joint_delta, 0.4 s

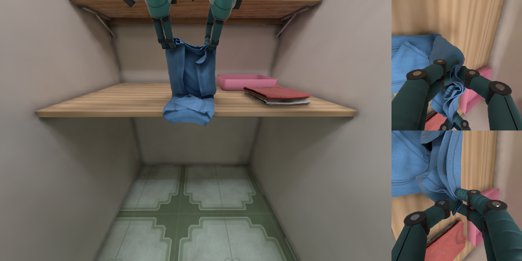R joints 119 48 -80 88 64 -65 70, 692 -28 997, 67 15 -73, 73 2 68, 0, tips 0 -7 146, 12 5 147, -12 4 147. L joints 132 56 -100 94 -110 59 78, 686 102 999, 68 -2 -73, 73 3 68, 0, tips 0 7 145, 12 -5 147, -12 -7 146. Torso joints 399. Base. Head 2 28. Camera 189 3 953, 88 3 -47, 3 -100 0

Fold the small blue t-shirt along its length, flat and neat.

R509466514394545507416500t500519490i500484492m500486493 L493464517394555495411501t500485492i500514493m500511495 B500500500 E500500
